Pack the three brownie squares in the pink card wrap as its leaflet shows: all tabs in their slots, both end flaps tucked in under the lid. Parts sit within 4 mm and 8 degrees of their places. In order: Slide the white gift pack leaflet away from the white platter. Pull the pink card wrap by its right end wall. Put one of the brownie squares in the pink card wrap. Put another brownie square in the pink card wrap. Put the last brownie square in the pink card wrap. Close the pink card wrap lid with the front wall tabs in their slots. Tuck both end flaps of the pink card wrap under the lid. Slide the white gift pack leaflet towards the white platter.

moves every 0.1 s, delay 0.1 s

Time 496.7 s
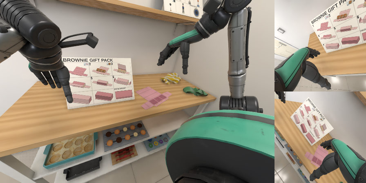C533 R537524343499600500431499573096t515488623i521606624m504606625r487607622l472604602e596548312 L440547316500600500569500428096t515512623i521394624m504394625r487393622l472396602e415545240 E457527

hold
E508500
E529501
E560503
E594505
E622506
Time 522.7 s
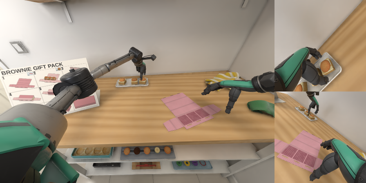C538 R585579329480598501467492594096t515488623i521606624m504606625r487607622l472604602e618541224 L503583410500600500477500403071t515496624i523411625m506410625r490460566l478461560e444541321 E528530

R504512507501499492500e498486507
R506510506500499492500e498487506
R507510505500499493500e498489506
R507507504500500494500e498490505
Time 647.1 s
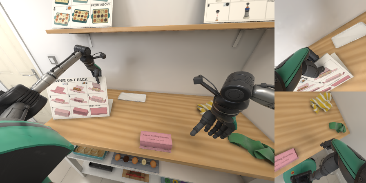C533 R562582306461591488584540536096t515488623i521605625m504606626r487607621l472605602e615541238 L432569394500598479500479402000t515462624i521450625m503450625r488450621l472414610e404545306 E528530

L536499490500503500500
L537499491500503500500
L537499491500504500500
L537498491499504500500
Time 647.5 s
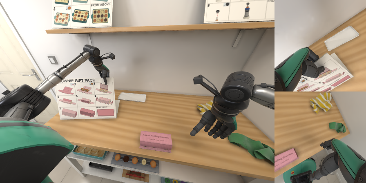C533 R562582306461591488584540536096t515488623i521605625m504606626r487607621l472605602e615541238 L447569390499598480495479402000t515462624i521450625m503450625r488450621l472414610e407547309 E528530

L536498491499503500500
L537498491500503500500
L537499491500504500500
L537499492500503500500
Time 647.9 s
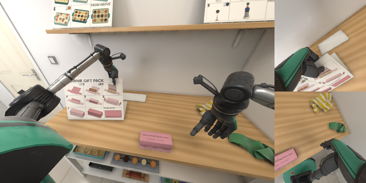C533 R562582306461591488584540536096t515488623i521605625m504606626r487607621l472605602e615541238 L463568387498598479490479403000t515462624i521450625m503450625r488450621l472414610e413549313 E528530

L537499493500503500500
L537499493500503500500
L536499493500503500500e519500509
L537499493500502500500
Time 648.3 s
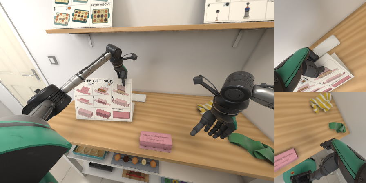C533 R562582306461591488584540536096t515488623i521605625m504606626r487607621l472605602e614541238 L479569384497598479485479403000t515461624i521450625m503450625r488450621l472414610e422550317 E528530

L536498493500502500500
L534500493500503500500
L529500494
L520503496501501500500
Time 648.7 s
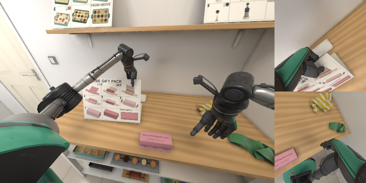C533 R562582306461591488584540536096t515488623i521605625m504606626r487607621l472605602e614541238 L492569382496598479482478404000t515461624i521450625m503450625r488450621l472414610e429551320 E528530

L513505497
L508507498t504465481i498523488m502511494r500503499l500501500
L506507498
L504506499
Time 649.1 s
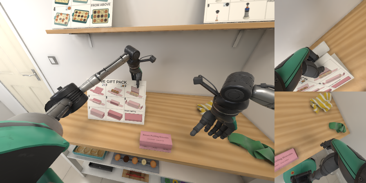C533 R562582306461591488584540536096t515488623i521605625m504606626r487607621l472605602e615541238 L499571381496598480481479404000t515461624i521450625m503450625r488449621l472415610e433552321 E528530

hold
hold
hold
hold
hold
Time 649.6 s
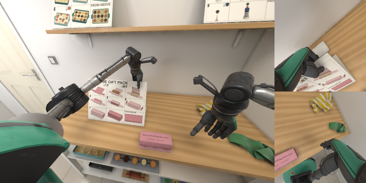C533 R562582306461591488584540536096t515488623i521605625m504606626r487607621l472605602e614541238 L500572381496598480481479404000t515462624i520450625m502450625r487449622l472415610e434552321 E528530

hold
hold
hold
hold
Lm503512493r501505498
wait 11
Lm503513492
hold
Lt503471486i499519491m502511494r501504498
L500501499500500500500t501489496i500507497m499505498r500501499
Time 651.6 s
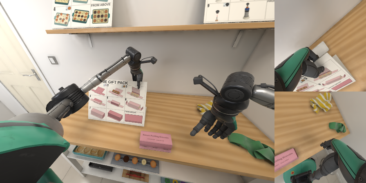C533 R562582306461591488584540536096t515488623i521605625m504606626r487607621l472605602e614541238 L500572381496598480481479404000t515462624i520450625m505450625r487449622l472415610e434552321 E528530

Lt500501500i500499500m498500500r500499500
Lt500501500i500499500m500499500l500498500
Lt500501500i500498500m499498500r500498500
L499499500t500501499i500498499m499498499r500498500l500498500
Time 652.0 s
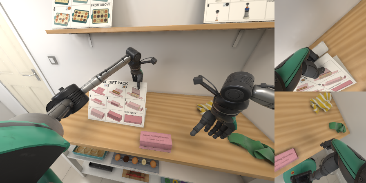C533 R562582306461591488584540536096t515488623i521605625m504606626r487607621l472605602e614541238 L500572381496598479481479404001t515464624i520448626m502448626r487448622l472414610e433552321 E528530

Lt500504500i500494500m500494500r500495500l501499500
Lt500511500i500485500m500487500r500490500l501494498
Lt500515500i500483500m501485500r499484500l501494498
Lt501518500i500482500m500486500r500485500l499488495
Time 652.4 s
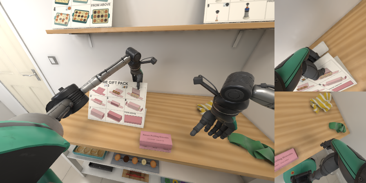C533 R562582306461591489584540536096t515488623i521605625m504606626r487607621l472605602e614541238 L500572381496598480481479404022t514473624i521435625m502437625r487438622l472408608e433552321 E528530

Lt501518500i500483500m502482500r500485500l500491496
Lt500519500i500482500m502480500r500482500
Lt500519500i500482500m502479500r501478500l500494497
Lt500517501i500483500m501481500r501479499
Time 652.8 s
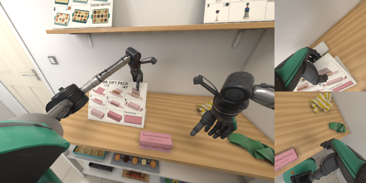C533 R562582306461591488584540536096t515488623i521605625m504606626r487607621l472605602e614541238 L500572381496598480481479404061t515493624i521416625m503417625r487419622l472400605e433552321 E528530

Li500488500r501486499
Lt500503500
hold
hold
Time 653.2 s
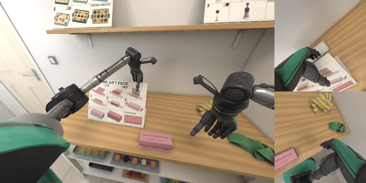C533 R562582306461591488584540536096t515488623i521605625m504606626r487607621l472605602e614541238 L500572381496598480481479404088t515505625i521401625m504402625r488402621l471396603e433552321 E528530

L500499500
L500490501
L500479502
L501471502
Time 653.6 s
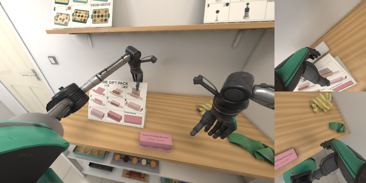C533 R562582306461591488584540536096t515488623i521605625m504606626r487607621l472605602e615541238 L500568381496598479481479404088t515505625i521401625m504402625r488402621l471396603e435551322 E528530

L501468502
L497469496
L493473488
L486483475e482494497
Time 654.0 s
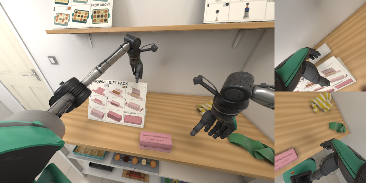C533 R562582306461591488584540536096t515488623i521605625m504606626r487607621l472605602e614541238 L498556379496598480481479404088t515505625i521401625m504402625r488402621l471396603e436546323 E528530

L481493463e466498491
L477499457e460498487
L477501455e462498485
L477501456
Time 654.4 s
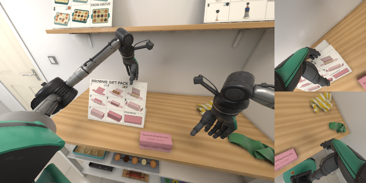C533 R562581306461591489584540536096t515488623i521605625m504606626r487607621l472605602e615541238 L490554362496598481481480404088t515505625i521401625m504402625r488401621l471396603e421545318 E528530

L479501458
L482501464l501501500
L486501473l501502501
L492501485l501502501
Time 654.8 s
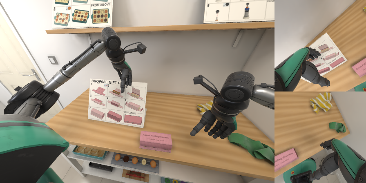C533 R562582306461591488584540536096t515488623i521605625m504606626r487607621l472605602e615541238 L482554347495598481481480404088t515505625i521401625m504402625r488401621l472399604e409544311 E528530

Ll500501501
L500500499l499501501
hold
hold
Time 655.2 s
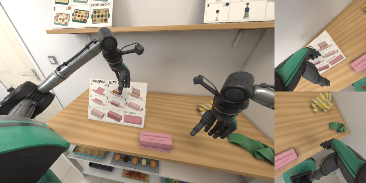C533 R562582306461591488584540536096t515488623i521605625m504606626r487607621l472605602e614541238 L482555345495598480481479404088t515505625i521401625m504402625r488401621l472401605e408544310 E528530

hold
hold
hold
hold
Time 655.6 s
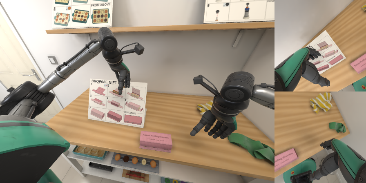C533 R562582306461591489584540536096t515488623i521605625m504606626r487607621l472605602e615541238 L482555345495598480481479404088t515505625i521401625m504402625r488401621l472402606e408544310 E528530

hold
hold
hold
hold
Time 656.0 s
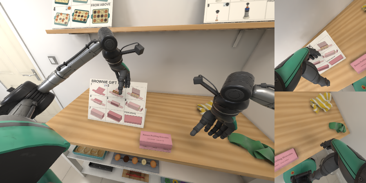C533 R562582306461591488584540536096t515488623i521605625m504606626r487607621l472605602e614541238 L482555345495598480481479404088t515505625i521401625m504402625r488401621l472402606e408544310 E528530

done
